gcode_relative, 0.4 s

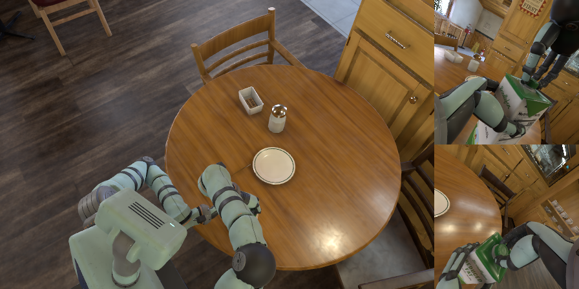R 481 15 238, 0 -1 -100, 69 -73 1, 19, tips 12 22 104, 20 54 106, 5 54 105. L 478 22 172, 53 -81 -24, -83 -55 0, 63, tips 11 0 104, 17 -75 106, 4 -76 106. Camera 178 -302 1320, 28 44 -85, 84 -55 -1

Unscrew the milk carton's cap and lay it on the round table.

T1 G91 G1 X0.7 Y0.1 Z0.5 A0.2 B0.0 C35.4 S4.4
T2 G91 G1 X2.3 Y0.7 Z-0.6 A-0.2 B0.1 C-14.5 S47.9
